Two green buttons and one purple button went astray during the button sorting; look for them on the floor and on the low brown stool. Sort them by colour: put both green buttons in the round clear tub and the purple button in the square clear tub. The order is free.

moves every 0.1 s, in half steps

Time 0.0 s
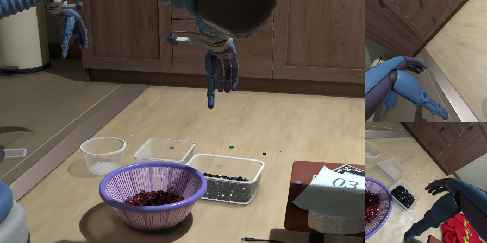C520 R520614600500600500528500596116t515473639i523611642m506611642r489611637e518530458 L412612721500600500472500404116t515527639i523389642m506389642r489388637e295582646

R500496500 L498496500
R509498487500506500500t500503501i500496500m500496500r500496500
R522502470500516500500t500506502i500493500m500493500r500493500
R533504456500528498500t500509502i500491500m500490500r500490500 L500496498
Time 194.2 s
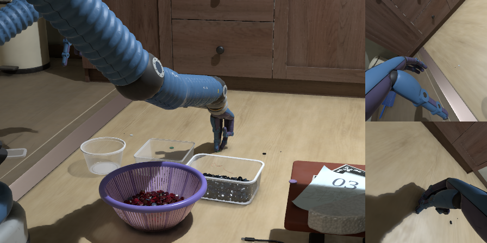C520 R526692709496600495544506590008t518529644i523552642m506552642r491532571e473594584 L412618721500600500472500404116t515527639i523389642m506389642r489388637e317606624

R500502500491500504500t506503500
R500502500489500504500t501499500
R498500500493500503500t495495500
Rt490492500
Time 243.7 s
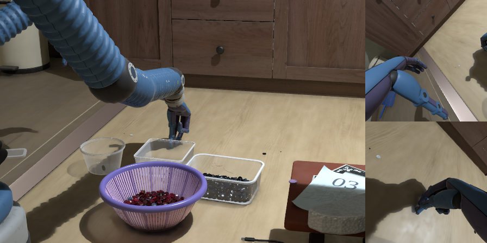C520 R489691718485597483543522587004t515528644i522547640m506546640r491532571e457598592 L412618721500600500472500404116t515527639i523389642m506389642r489388637e317607624

R502500500
hold
hold
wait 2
R498498498
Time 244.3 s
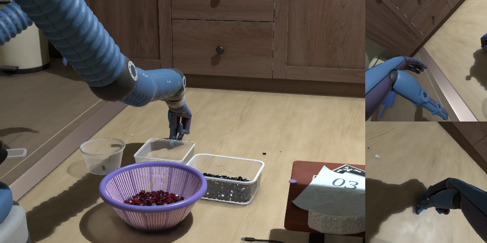C520 R489692718484597483544522587004t515528644i522547640m506546640r491532571e457597593 L412618721500600500472500404116t515527639i523389642m506389642r489388637e317606624

hold
R498500498
R500500498t499501500
R500500498
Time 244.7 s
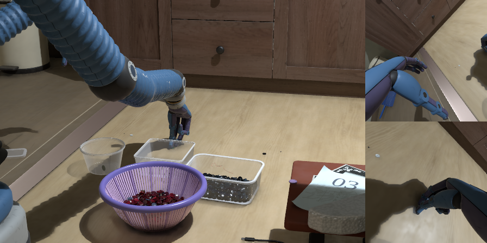C520 R489692718484597483544522587004t515527644i522547640m506546640r491532571e457597593 L412618721500600500472500404116t515527639i523389642m506389642r489388637e317606624

R498500498t499502500
R499500496t499503500
R499500496502500500500t499504500
R497500493509500498500t500504500
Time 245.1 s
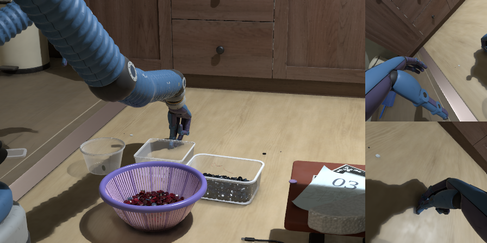C520 R489692718484598484543521588003t514528644i522547640m506546640r491532571e457597593 L412618721500600500472500404116t515527639i523389642m506389642r489388637e317606624

R496498491516500493500
R496498489518500489500t501503500
R496498491518500489500t502501500
R496498491520500490500t502500500
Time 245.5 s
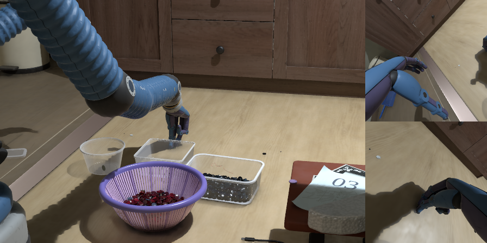C520 R488692717490599495544509589002t515530644i522547640m506546640r491532571e457604583 L412618721500600500472499404116t515527639i523389642m506389642r489388637e317607624

R496498491520500492500t502498500
R494498491520498492500t501496500
R494498491520500490500t500494500
R496498491520500490500t498494500
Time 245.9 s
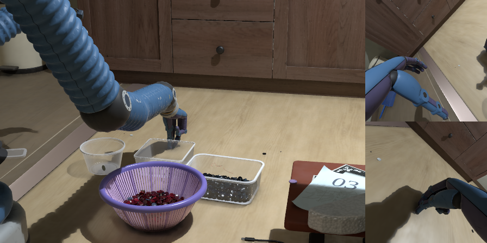C520 R488692716498599511544491589005t516527644i522547640m506546640r491532571e455609574 L412618721500600500472499404116t515527639i523389642m506389642r489388637e317607624

R496498491520500490500t497497500
R496496491520500490500t497499500
R496498491518500491500t498503500e485516473
R497498493511500494500t499505499e491510484
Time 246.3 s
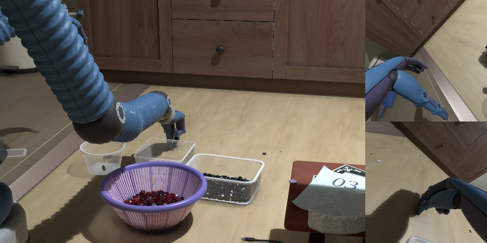C520 R487691715504597524543477587005t514527644i522547640m506546640r491532571e452613567 L412618721500600500472500404116t515527639i523389642m506389642r489388637e317607624

Rt500506499
R498498498502500498500t501505500
Rt502501500
Rt503496500i500499500
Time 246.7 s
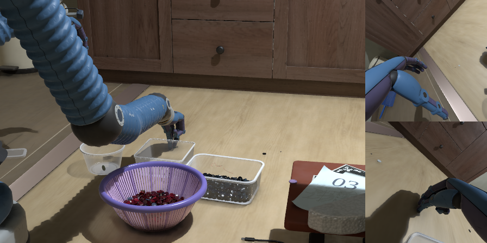C520 R487692715505597525543476587000t514532644i522547640m506546640r491532571e451614565 L412618721500600500472500404116t515527639i523389642m506389642r489388637e317607624

Rt503492501
Rt502489501
Rt500488500
R498496498t498490500
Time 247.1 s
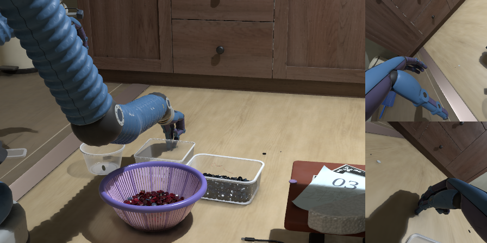C520 R487691715505597525543475587007t517524645i522546640m506546640r491532571e451614565 L412618721500600500472500404116t515527639i523389642m506389642r489388637e317607624

R498494498498500502500t496496499
R500490500495500503500t495502499
R505486505486500507500t495509499
R510484512475500511500t499510499
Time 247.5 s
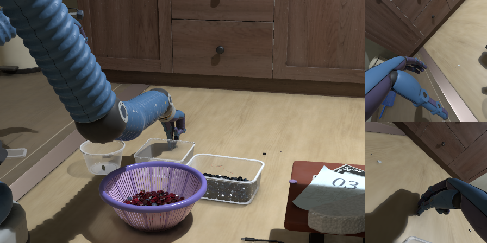C520 R488690716501598518544483588003t511528644i522546640m506546640r491532571e453613567 L412618721500600500472500404116t515527639i523389642m506389642r489388637e317607624

R513484517469500514500t502503500
R511492516466500516500t503498500
R511496516466500516500
R511498516466500516500t501498500
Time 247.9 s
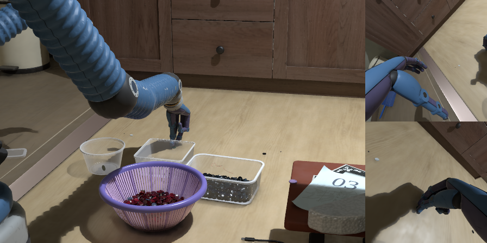C520 R490690718489599494544510589001t514530644i522546640m506546640r491532571e458604582 L412618721500600500472500404116t515527639i523389642m506389642r489388637e317607624

R509500514468500516500
R508500512473500513500
R503500507480500508500
R500498502489500506500
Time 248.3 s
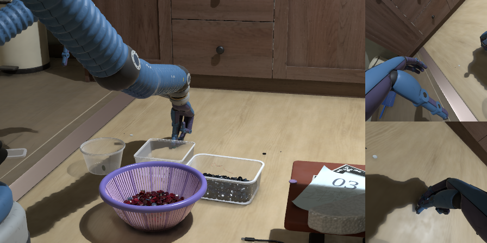C520 R490691719480595477542529586002t515529644i522546640m506546640r491532571e459592599 L412618721500600500472500404116t515527639i523389642m506389642r489388637e317607624

hold
hold
hold
Rt500497500m500503502
hold
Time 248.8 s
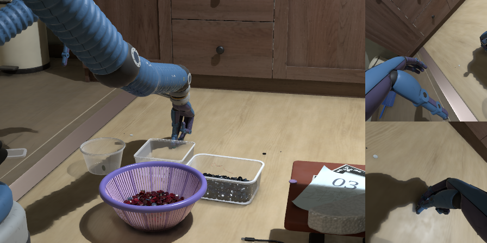C520 R490691719480595476542530586003t515529644i522546640m506547640r491532571e459591600 L412618721500600500472500404116t515527639i523389642m506389642r489388637e317607624

hold
hold
hold
hold
hold
hold
hold
Rm500497498
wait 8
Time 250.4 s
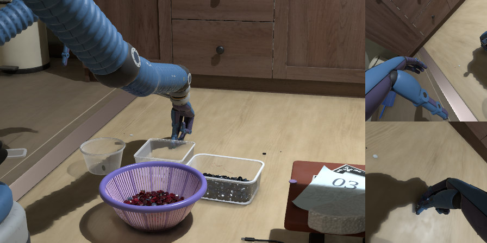C520 R490691719480595476542530586004t515527644i522546640m506546640r491532571e459591600 L412618721500600500472500404116t515527639i523389642m506389642r489388637e317607624

R500498502495500497500
R501498504491498496500
R501496504493498496500
R500498500495498497500
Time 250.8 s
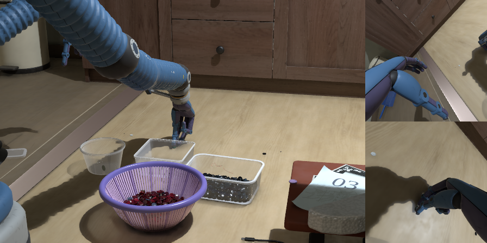C520 R491692719482594471542534584004t515527644i522546640m506546640r491532571e458587605 L412618721500600500472500404116t515527639i523389642m506389642r489388637e317607624

R498500500
R498496500
hold
hold
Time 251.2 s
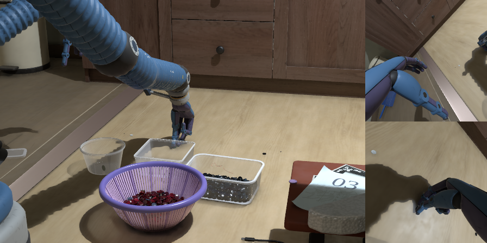C520 R491693720483594470542534584004t515527644i522546640m506546640r491532571e458586607 L412618721500600500472500404116t515527639i523389642m506389642r489388637e317607624

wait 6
R498496498
hold
R498496498
Rt501499500
Rt501498500
Rm499501501
Rt500498500
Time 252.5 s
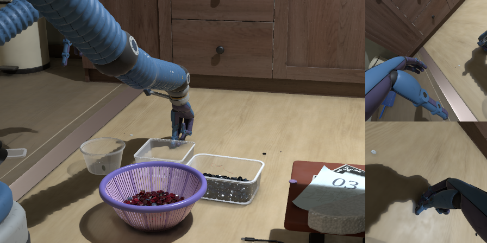C520 R491693720483594470542534584005t515526644i522546640m505546640r491532571e458586607 L412618721500600500472500404116t515527639i523389642m506389642r489388637e317607624

Rm499502501
R499498496502500498500t499500500m500502501
R499498494505500497500t499501500m501503502
R497496493505500497500t499502500i500501500m502503502
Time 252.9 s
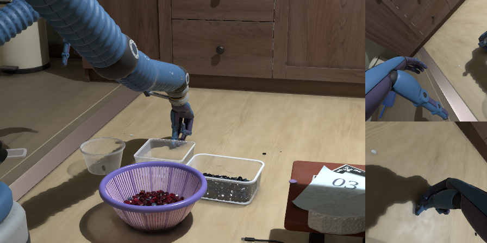C520 R491693719484595472542532585006t515525644i522546640m506546640r491532571e458587605 L412618721500600500472500404116t515527639i523389642m506389642r489388637e317607624

R497498493t499503500m502503502
R495498493502500498500t500504500m502503502
R495498493m501503502
R495498493502500498500t501503500m499503502
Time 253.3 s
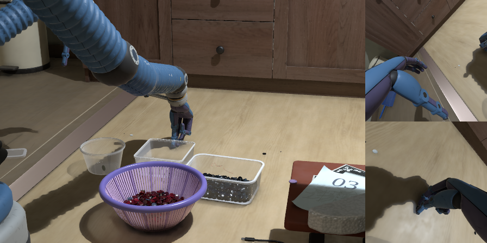C520 R490693719485595474542530585004t514528644i522546640m507547640r491532571e458590602 L412618721500600500472500404116t515527639i523389642m506389642r489388637e317607624

R497500493504500499500t502501500m498502502
R498500491504500499500t502499500m498501501
R498500489507500497500t502497500m498500501
R498500491507500497500t501495500m499499500
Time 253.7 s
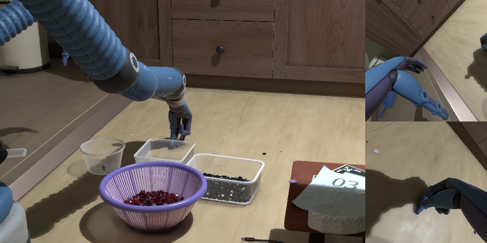C520 R490693718487597478543526587005t516526644i522546640m504546640r491532571e458594597 L412618721500600500472499404116t515527639i523389642m506389642r489388637e317607624

Rt500495500m500499499
Rt498497500m502500499
Rt496499500i500500501
Rt496503500i501501502m502501500
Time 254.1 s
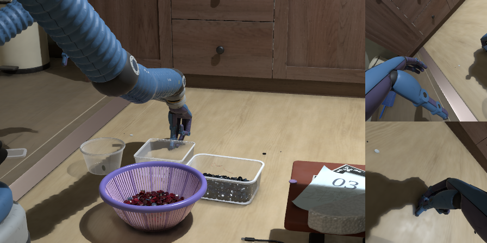C520 R490693718487597479543525587008t514523644i522545640m506546639r491532571e458595596 L412618721500600500472500404116t515527639i523389642m506389642r489388637e317607624

Rt497507500i501502503m502502501
R498496498t499509499i501503503
R498494498t503511499i501505502m499501501
R498492498t506509499i501506501m498499500
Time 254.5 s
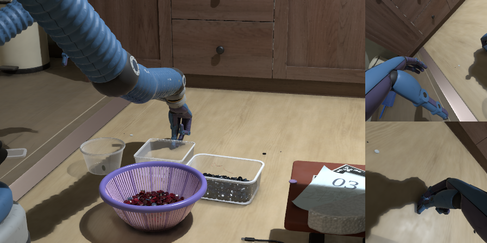C520 R490692717487597478543525587001t513532644i523547641m507548641r491532571e458595595 L412618721500600500472500404116t515527639i523389642m506389642r489388637e317607624

R500488500t508503500i501506500m498498499
R500488502498500502500t507495501i500503499m498495498
R501490504497502504500t503487501i499498499m498494497
R503492505497502504500t497489500i499496499m500498499
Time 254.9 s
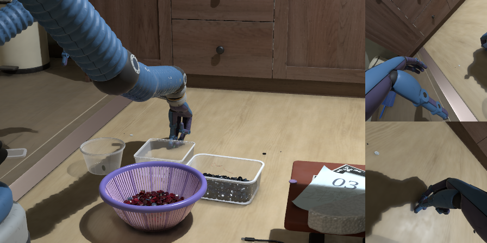C520 R490691718485596477543527586004t521528645i523550641m504544639r491532571e459594596 L412618721500600500472500404116t515527639i523389642m506389642r489388637e317607624

R503494505498500502500t495497500m501502501
R498496498500500498500t496502500i500498500
R497496495502500498500t497502500m501502501
Rt499502500
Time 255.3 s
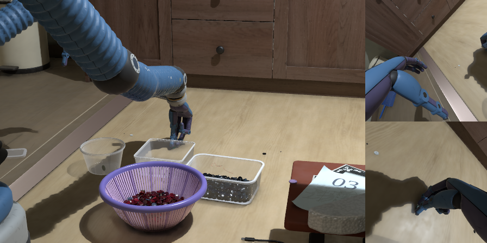C520 R490691718485596477543527586006t515525645i522547641m506546640r491532571e459594597 L412618721500600500472499404116t515527639i523389642m506389642r489388637e317607624

hold
R498494498
R498496498
hold
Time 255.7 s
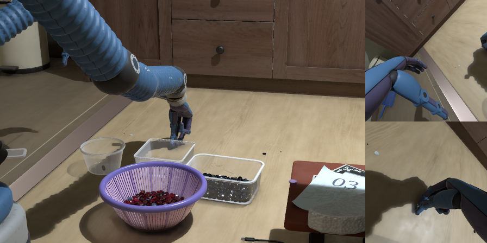C520 R490691718485596477543527586005t515526644i522546641m506546640r491532571e459594596 L412618721500600500472500404116t515527639i523389642m506389642r489388637e317607624

hold
hold
hold
L498496500
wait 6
R498500498
R499508494
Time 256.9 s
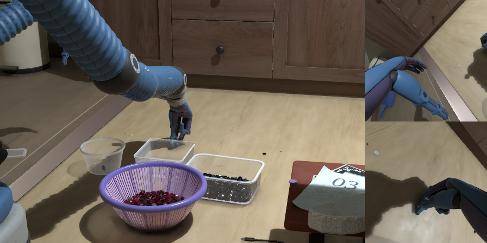C520 R490692718485596477543527586005t515526644i522546641m506546640r491532571e459594597 L412618721500600500472500404116t515527639i523389642m506389642r489388637e317607624

R499508494
hold
Rm500503502
Rt500502500m500504502
Rt499497500m500506503
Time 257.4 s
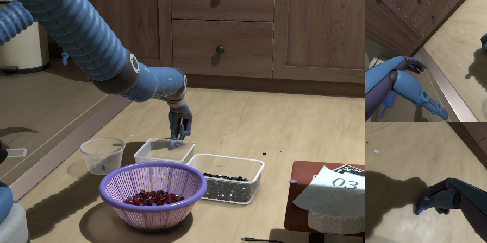C520 R490693717485596477543527586005t515526644i522546640m506545639r491532571e458594597 L412618721500600500472500404116t515527639i523389642m506389642r489388637e317607624

Rt499494500m500507504
Rt499492500m500508505
Rt500497500m500508506
Rt501501500m500506504
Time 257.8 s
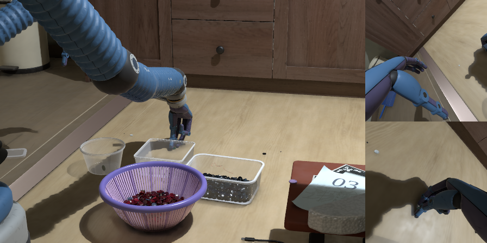C520 R490693717485596477543527586012t514519645i522546640m505547641r491532571e458594597 L412618721500600500472500404116t515527639i523389642m506389642r489388637e317607624

Rt501503500m501505504
Rt500503500m501504503
Rm501504502
Rt500501500m501504501
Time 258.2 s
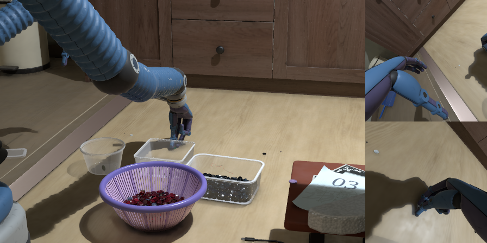C520 R490693717485596477543527586009t514523645i522546640m506547640r491532571e458594596 L412618721500600500472500404116t515527639i523389642m506389642r489388637e317607624

Rm501503501
Rm500503501
hold
Rm499502501
Ri500501500m498501502
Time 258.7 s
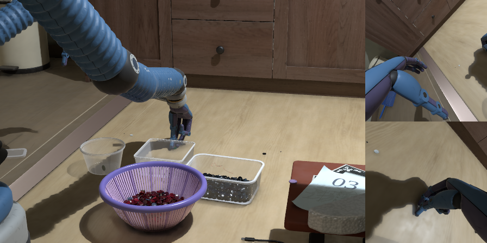C520 R490693717485596477543527586009t515523645i522546640m506547640r491532571e458594596 L412618721500600500472500404116t515527639i523389642m506389642r489388637e317607624

R498496498498500502500i500502501
R498492498
R500490500m501501502
R503488505i501500500m502500500
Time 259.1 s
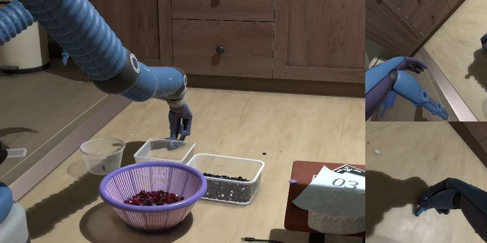C520 R490692717485596476543528586010t515523645i522547641m505547641r491532571e458594597 L412618721500600500472500404116t515527639i523389642m506389642r489388637e317607624

R505490507i500499499m502499499
R503494505
hold
R500496500m499500499
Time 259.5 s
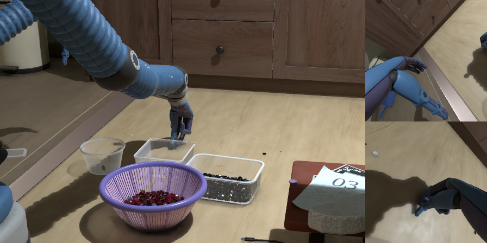C520 R490692719484596476543528586009t515523645i522546640m507546641r491532571e458592599 L412618721500600500472500404116t515527639i523389642m506389642r489388637e317607624

R500496500
hold
hold
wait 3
R500492500
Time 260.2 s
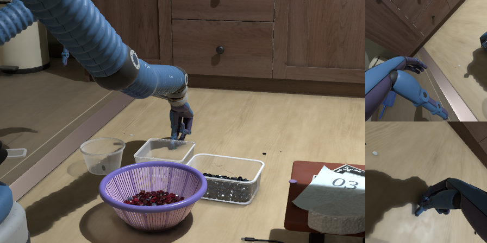C520 R490692719484596476543528586009t515523645i522546640m506546640r491532571e458592599 L412618721500600500472500404116t515527639i523389642m506389642r489388637e317607624

R500488500
R500488502
R500492500
hold
hold
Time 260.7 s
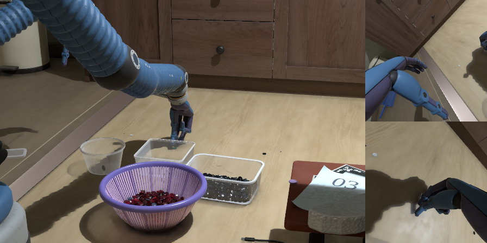C520 R490691719484596476543528586009t515523645i522546640m505546640r491532571e459592599 L412618721500600500472500404116t515527639i523389642m506389642r489388637e317607624

hold
Rt500504500
hold
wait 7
R501496494498500500500
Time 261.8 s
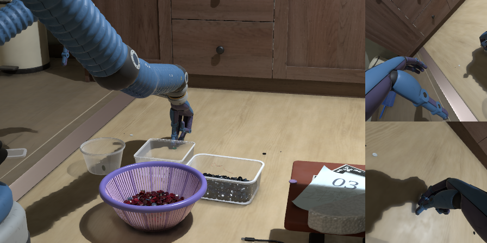C520 R490691719484596476543528586005t515526644i522546640m506546640r491532571e459592599 L412618721500600500472500404116t515527639i523389642m506389642r489388637e317607624

R502496492
R502498490498500498500
R502498492
R501498494
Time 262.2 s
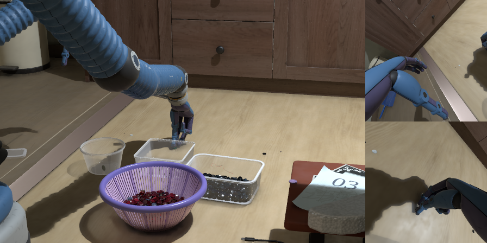C520 R491691718485596475543529586005t515526644i522546640m506546640r491532571e459593598 L412618721500600500472500404116t515527639i523389642m506389642r489388637e317607624

R498498498
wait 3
Rt500501500
hold
Rt500501500
hold
hold
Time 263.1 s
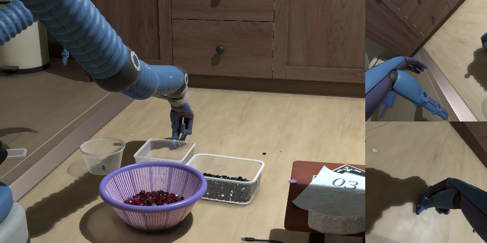C520 R491692717485596475543529586004t515527644i522546640m506546640r491532571e459593598 L412618721500600500472500404116t515527639i523389642m506389642r489388637e317607624

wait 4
R502496498
hold
R502498498
hold
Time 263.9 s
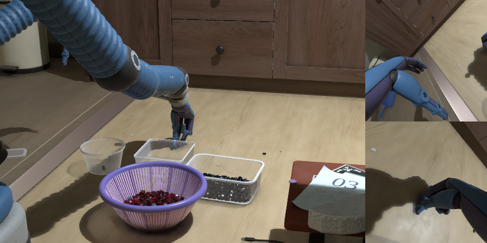C520 R491692717485596475543529586004t515527644i522546640m506546640r491532571e459593598 L412618721500600500472500404116t515527639i523389642m506389642r489388637e317607624

hold
R500496500t500502499
Rt500503499
Rt500504499
Rt500501500
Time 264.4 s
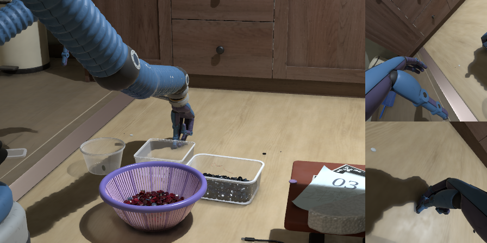C520 R492692717485596475543529586000t515531644i522546640m506546640r491532571e459592599 L412618721500600500472500404116t515527639i523389642m506389642r489388637e317607624

Rt500498500
Rt500494500
Rt500491500
Rt500489500
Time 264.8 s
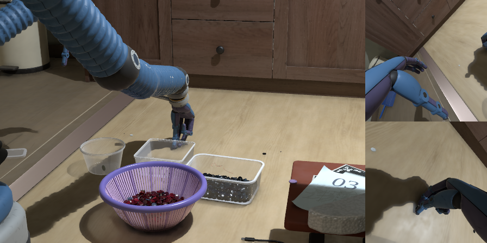C520 R492692717485596475543529586005t515527644i522546640m506546640r491532571e459592599 L412618721500600500472500404116t515527639i523389642m506389642r489388637e317607624

Rt500491500
Rt500498500
Rt500504500
Rt500506500
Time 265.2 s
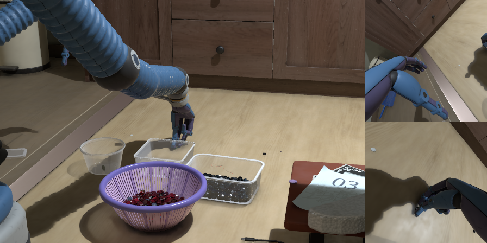C520 R492692717485596475543529586010t515521644i522546640m506546640r491532571e459592599 L412618721500600500472500404116t515527639i523389642m506389642r489388637e317607624

Rt500505500
hold
Rt499504499
hold
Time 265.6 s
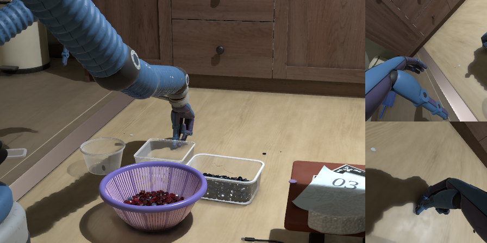C520 R492692717485596475543529586005t515527644i522546640m506546640r491532571e459592599 L412618721500600500472500404116t515527639i523389642m506389642r489388637e317607624

Rt499503500
Rt500499500
Rt500496500
R498496498t501494500
R497496495504500499500t502492500
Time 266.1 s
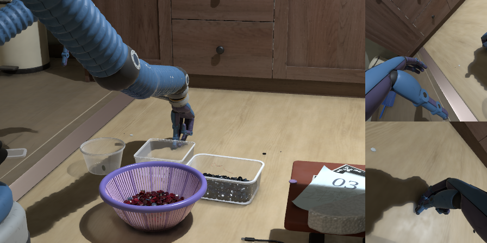C520 R491692717485596475543529586005t515527644i522546640m506546640r491532571e459592599 L412618721500600500472500404116t515527639i523389642m506389642r489388637e317607624

R497496493505500497500
R495496493505500497500t500498500
R495492495t498503500
R495494493502500498500t498504500
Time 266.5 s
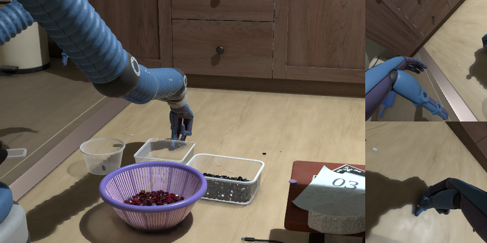C520 R491692716487597478543525587009t515523644i522546640m506546640r491532571e459596594 L412618721500600500472500404116t515527639i523389642m506389642r489388637e317607624

R497496493502500498500t499503500
R495496493504500499500
R497494493t501502500
R497496493502500498500
